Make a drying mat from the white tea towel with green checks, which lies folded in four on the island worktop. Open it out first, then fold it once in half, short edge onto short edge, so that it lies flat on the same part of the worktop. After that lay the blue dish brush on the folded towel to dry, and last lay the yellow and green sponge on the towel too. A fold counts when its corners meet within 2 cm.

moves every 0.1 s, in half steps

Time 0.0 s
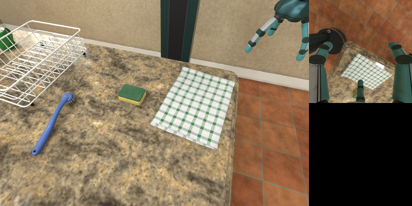C552 R593581368500600500466500406148t500416653i573542653m427542653e556514410

hold
hold
R498500496499498499500
R497500489496496496500
R496502480493494493500
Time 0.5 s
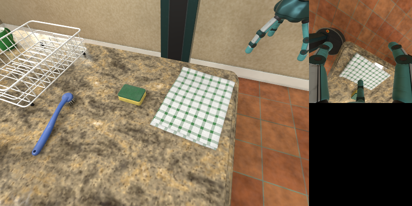C552 R592581367502600498467499406148t500416653i573542653m427542653e556514410

R493504475490490490500
R492502468487486488500
R490502461484484485500
R490500455480480484500
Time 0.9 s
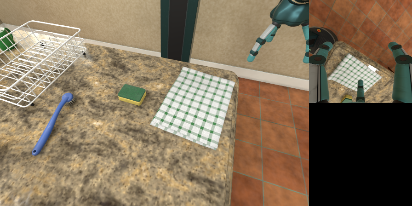C552 R591582360512599489476492403148t500416653i573542653m427542653e553515409

R485500451477478481500
R482498448474474481500
R477494443471470481500
R475492444470468483500
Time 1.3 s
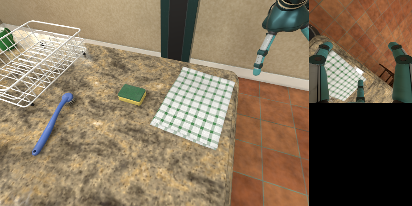C552 R588581348528593475493476403148t500416653i573542653m427542653e548520408

R470490445467464483500
R467486447465462484500
R461484451464458486500
R454482455461456489500
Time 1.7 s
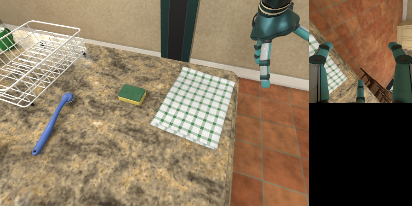C552 R581578337546581464516453413148t500416653i573542653m427542653e540523407

R449484461460452490500
R445484468460450496500
R440484477462450500500
R433486484461448504500
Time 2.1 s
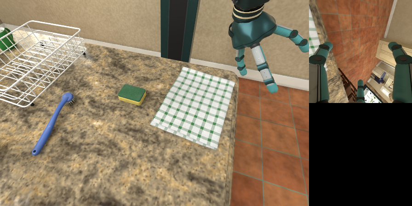C552 R570574331562569462540431440148t500416653i573542653m427542653e532529407

R425492490462448509500
R418496498462446514500
R411500502464448518500
R404504509467448524500
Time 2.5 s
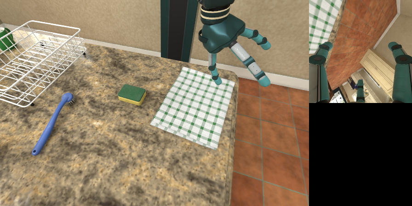C552 R553573331568567469564426479148t500416653i573542653m427542653e523535409

R399508512470450529500
R393512518473452535500
R390514521479452538500
R388514527483454539500
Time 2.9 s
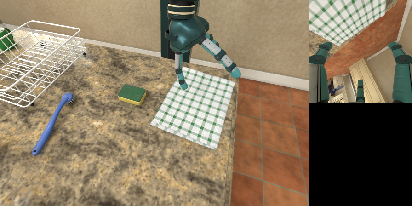C552 R530576335559578479581443516148t500416653i573542653m427542653e515540412

R388514530487458540500
R388512533489462541500
R390510534495464541500
R394506535499468540500
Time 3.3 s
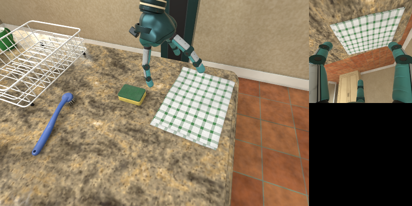C552 R510578341542590486586466539148t500416653i573542653m427542653e509545416

R398504536502472540500
R405500535501474537500
R415500536504476534500
R423496533505480530500
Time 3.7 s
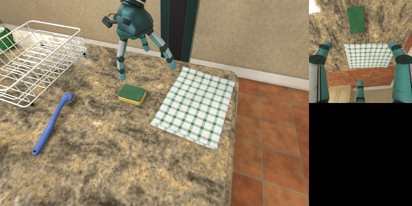C552 R489579348520598493583487555148t500416653i573542653m427542653e505549420

R433496531507484525500
R443494526507488522500
R456496522505490518500
R467496515503492514500
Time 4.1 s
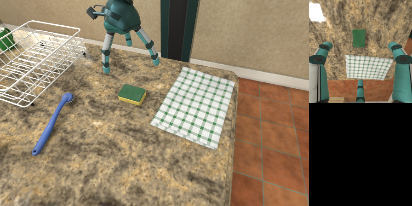C552 R476578354503600499578498563148t500416653i573542653m427542653e503551422

R476498511503496508500
R489498506503498506500
hold
R500500500
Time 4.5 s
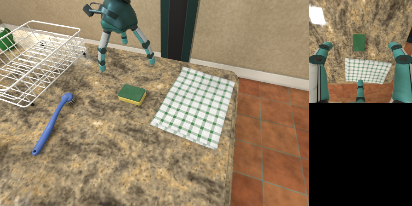C552 R473578356500600500577500564148t500416653i573542653m427542653e502551423

R500500500
hold
R500502500
R500512500e500512500
R500526500e500528500
R500542500e500542500
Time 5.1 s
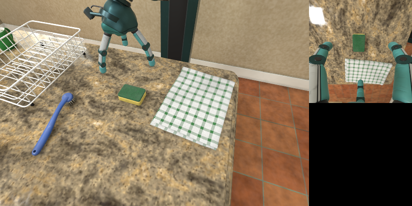C552 R473580356500600500577500564148t500416653i573542653m427542653e502554423

R501552499e500548503
R500556500e502550504
R500550500e500548503
R500544500e500546500
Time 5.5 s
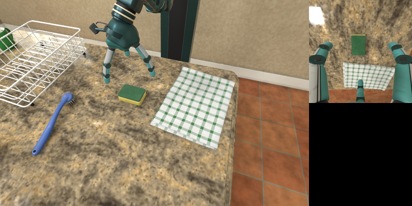C552 R473591356500600500577500564148t500416653i573542653m427542653e502564424

R500544500e500546500
R500544500e500546500
R500546500e500546500
R500540500e499544499
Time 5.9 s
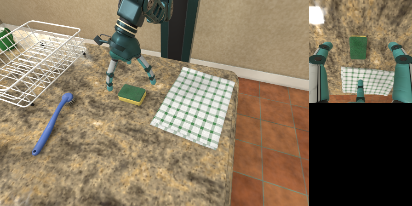C552 R473600356500600500577500564148t500416653i573542653m427542653e502573423

R500528500e498536496
hold
hold
hold
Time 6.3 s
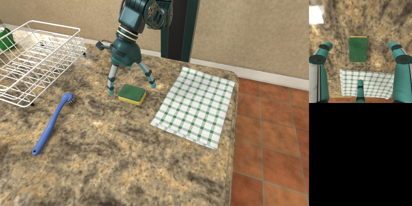C552 R473604356500600500577500564148t500416653i573542653m427542653e502578423

hold
hold
R496518499500502500500t500503500i497498500m503498500
R493534496t500509500i492496500m508496500
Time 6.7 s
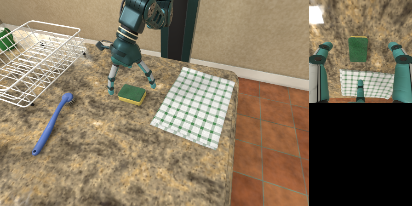C552 R473605355500600500577500564148t500416653i572542653m428542653e502578423

R491544498500502500500t500512500i490494500m510494500
R493542496t500510500i491495500m509495500
R494538497t500507500i491495500m509495500
R496534499t500505500i491495500m509495500
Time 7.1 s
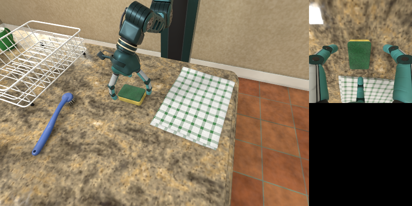C552 R472612355500600500577500563126t500429653i562536653m438536653e502579425

R497532500500502500500t500505500i491495500m509495500
R500530500t500506500i497498500m503498500
R500528500t500507500i496498500m504498500
R501524501t500501500i499499500m501499500
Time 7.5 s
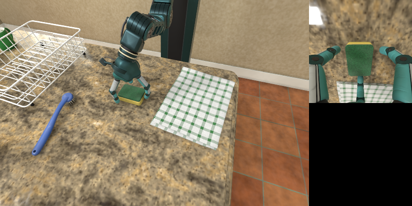C552 R471619355500600501578500563108t500437653i553531653m447531653e502581426

R500516500t500504501i488493500m512493500
R500506500t500499500i499499500m501499500
Rt500504500
Rt500503499
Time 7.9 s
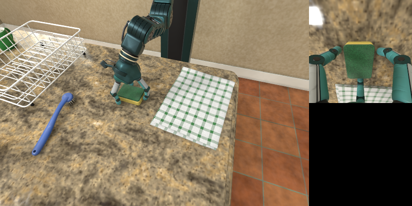C552 R471622355500600500578500563100t500439653i549528653m451528653e502581427

Rt500502499i497498499m503498499
Rt500506500i491495500m509495500
Rt500511500i490494500m510494500
Rt500511500i490494500m510494500
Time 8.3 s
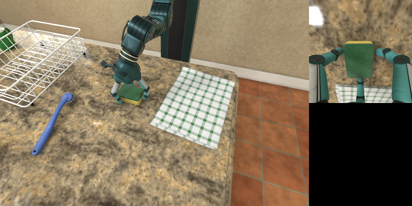C552 R471621355500600500578500563086t500446653i543525653m457525653e502581427

Rt500510500i490494500m510494500
Rt500511500i490494500m510494500
Rt500512500i495497500m505497500
Rt500505500i495497500m505497500
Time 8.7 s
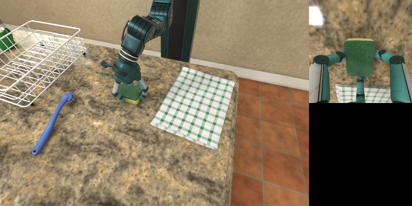C552 R471621355500600500578500563067t500457653i536521653m464521653e502581427

Rt500502499i498499499m502499499
Rt500506498i491495498m509495498
Rt500511497i486492496m514492496
Rt500514497i483490495m517490495
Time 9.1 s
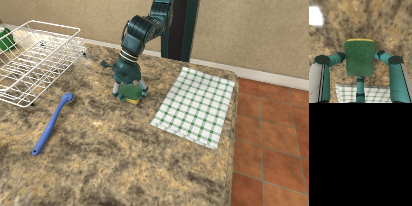C552 R471621355500600500578500563057t500461652i531518652m469518652e502581427

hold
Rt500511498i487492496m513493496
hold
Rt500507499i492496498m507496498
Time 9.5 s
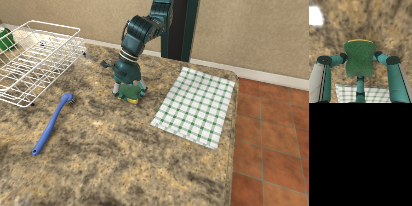C552 R471621355500600500578500563046t500466651i526515651m474515651e502581427

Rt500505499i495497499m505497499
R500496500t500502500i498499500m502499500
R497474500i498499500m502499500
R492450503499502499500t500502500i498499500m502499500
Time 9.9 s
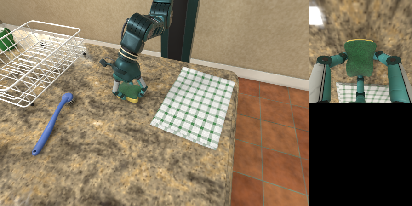C552 R471618355500600500578500563053t500464653i529517653m471517652e502581426

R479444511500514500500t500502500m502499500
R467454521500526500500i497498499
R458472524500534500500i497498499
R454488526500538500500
